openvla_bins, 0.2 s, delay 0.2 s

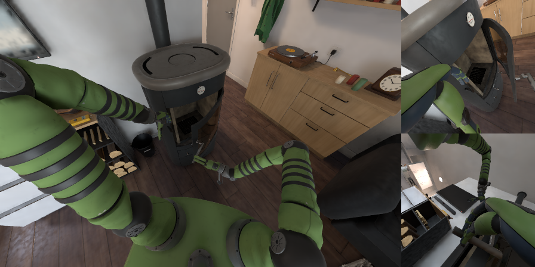R -26 170 888, -79 -25 56, -43 -44 -79, 12, tips 14 28 147, 22 55 143, 6 55 142. L -213 -22 787, 0 62 79, -21 77 -60, 118, tips 15 27 141, 23 -110 144, 6 -110 144. Camera 1530, 0 -62 -79

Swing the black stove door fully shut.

114 123 132 129 133 133 0 128 128 128 128 128 128 128 128 128 128 128 128 128 128 128 255 128 128 128 128 128 128 128 128 128
